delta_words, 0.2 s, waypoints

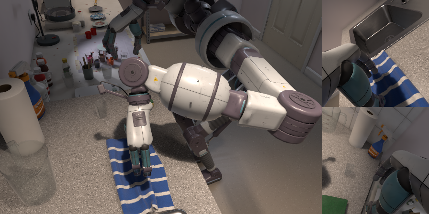R -128 477 916, 0 100 0, -96 0 -28, 58, tips 21 19 153, 30 97 155, 6 97 154. L -60 620 520, 0 100 -1, -22 1 98, 59, tips 21 -18 153, 30 -98 155, 6 -97 154. Camera 832, 1 63 78, 100 -1 0

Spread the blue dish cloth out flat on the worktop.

R right 0 close 1t500500500i500500500m500500500 L left 4 away 4 ccw 2 close 1t500500500i500500500m500500500
